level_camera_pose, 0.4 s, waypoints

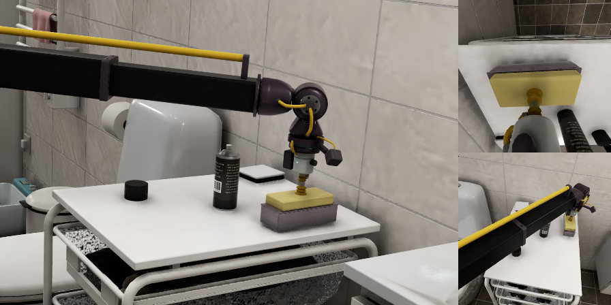R 173 445 1441, 0 100 0, -72 0 -69, 0. Camera 1245, 2 24 97, 100 -7 0
R543611610500600500428500431000

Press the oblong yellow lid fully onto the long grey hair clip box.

R543610610
